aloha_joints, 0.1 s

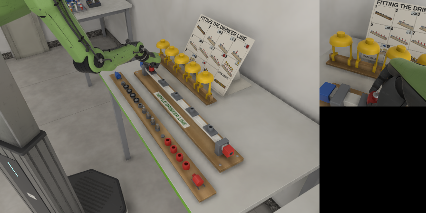R joints 10 9 69 -36 50, 568 -235 97, 26 32 -91, 77 -64 -1, 9, tips 12 31 123, 16 64 125, 7 45 62, -10 44 55. Torso joints 937. Base. Camera -457 -821 786, 68 37 -63, 43 -90 -7
[0.170, 0.154, 1.200, -0.635, 0.867, 0.09, 0.012, 0.031, 0.123, 0.016, 0.064, 0.125, 0.007, 0.045, 0.062, -0.010, 0.044, 0.055, 0.937, 0.000, 0.000, 0.000]

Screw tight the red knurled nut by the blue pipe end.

[0.163, 0.165, 1.210, -0.642, 0.877, 0.09, 0.012, 0.030, 0.123, 0.016, 0.065, 0.125, 0.007, 0.044, 0.063, -0.010, 0.044, 0.055, 0.937, 0.000, 0.000, -0.001]
